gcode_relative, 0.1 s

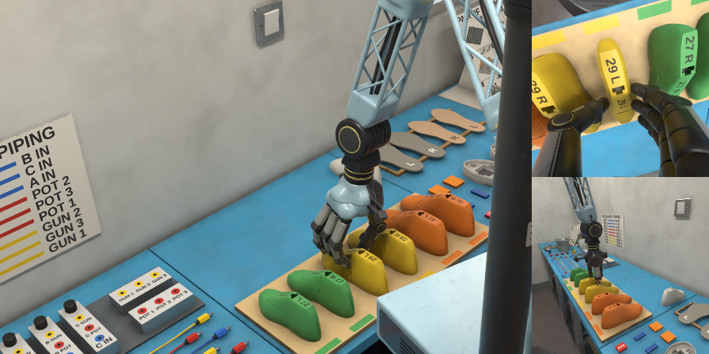R 552 52 77, 4 12 -99, 6 99 12, 36, tips 0 -30 177, 30 25 180, 0 28 179, -30 44 178. Camera -557 700 1067, 78 -33 -53, -44 -89 -9

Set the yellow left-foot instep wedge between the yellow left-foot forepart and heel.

G91 G1 X0.0 Y0.0 Z0.0 A0.0 B0.0 C0.0 S37.7
M100 (thumb) 0.0 -12.9 0.6
M100 (index) 0.0 10.8 1.2
M100 (middle) 0.0 13.4 1.7
